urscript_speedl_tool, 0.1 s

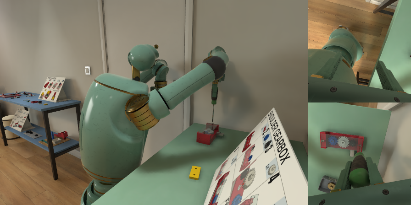R 327 172 931, -2 100 1, 23 0 97, 29. L 33 246 941, 0 100 0, 83 0 -56, 75. Base. Camera 399, 0 22 98, 100 2 0

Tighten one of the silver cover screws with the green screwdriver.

speedl(in_tool([-0.003, -0.009, 0.000, 0.02, 0.01, -2.18]), a=5) # right
rq_move(208) # right
speedl(in_tool([0.000, 0.000, 0.000, 0.00, 0.00, 0.00]), a=5) # left
rq_move(81) # left
set_base([0.000, 0.000, 0.00])
